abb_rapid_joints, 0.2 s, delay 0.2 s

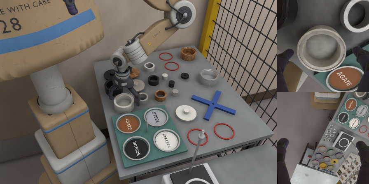R joints 150 -5 -100 82 -84 61 85, 282 -35 586, 0 0 -100, 0 100 0, 126, tips 0 -74 146, 0 74 147. L joints 46 42 -124 120 -39 -58 3, 87 263 42, 0 0 -100, 84 54 0, 114, tips 0 66 146, 0 -65 147. Torso joints 682. Base. Camera 660 -111 740, -57 45 -69, 63 78 -1
T_ROB_R: MoveAbsJ [149.9,-5.3,-100.2,82.4,-83.9,61.1,85.4], vmax, fine, tool0;
T_ROB_R: g_MoveTo 126.1;
T_ROB_R: Set_thumb [0.0,-74.4,146.1];
T_ROB_R: Set_index [0.0,73.6,146.7];
T_ROB_L: MoveAbsJ [46.1,41.7,-124.3,120.4,-38.8,-57.6,3.2], vmax, fine, tool0;
T_ROB_L: g_MoveTo 114.2;
T_ROB_L: Set_thumb [0.0,65.6,146.3];
T_ROB_L: Set_index [0.0,-65.2,146.8];
Set_torso [682.0];
Set_base [0.0,0.0,0.0];

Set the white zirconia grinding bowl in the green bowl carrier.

T_ROB_L: g_MoveTo 101.5;
T_ROB_L: Set_thumb [0.0,63.5,146.3];
T_ROB_L: Set_index [0.0,-54.1,146.8];
